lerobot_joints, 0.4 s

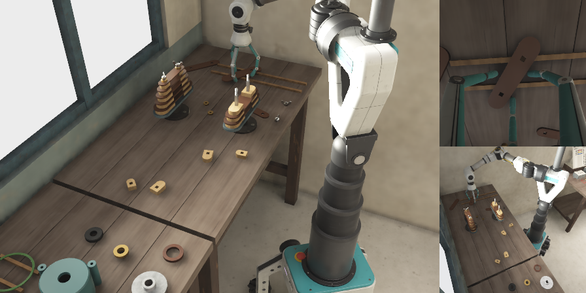R joints 91 116 -112 83 -87 67 36, 179 -718 18, 0 0 -100, -35 94 0, 79, tips 0 -46 200, 39 23 199, -39 23 200. Torso joints 370. Base. Camera 546 1008 1051, -12 -77 -63, -98 17 -3
{"j1.pos": 90.7, "j2.pos": 115.9, "j3.pos": -112.4, "j4.pos": 83.4, "j5.pos": -86.9, "j6.pos": 66.9, "j7.pos": 36.3, "grip.pos": 45, "thumb_x.pos": 0.0, "thumb_y.pos": -46.3, "thumb_z.pos": 199.7, "index_x.pos": 39.4, "index_y.pos": 22.7, "index_z.pos": 199.5, "middle_x.pos": -39.4, "middle_y.pos": 22.8, "middle_z.pos": 199.7, "t1.pos": 369.7, "forward.pos": 0.0, "left.pos": 0.0, "turn_left.pos": 0.0}

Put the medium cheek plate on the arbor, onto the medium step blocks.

{"j1.pos": 90.7, "j2.pos": 115.9, "j3.pos": -112.9, "j4.pos": 83.4, "j5.pos": -86.9, "j6.pos": 66.3, "j7.pos": 36.4, "grip.pos": 38, "thumb_x.pos": 0.0, "thumb_y.pos": -37.3, "thumb_z.pos": 199.7, "index_x.pos": 32.4, "index_y.pos": 18.7, "index_z.pos": 199.5, "middle_x.pos": -32.4, "middle_y.pos": 18.8, "middle_z.pos": 199.7, "t1.pos": 369.7, "forward.pos": 0.1, "left.pos": 0.0, "turn_left.pos": 0.0}
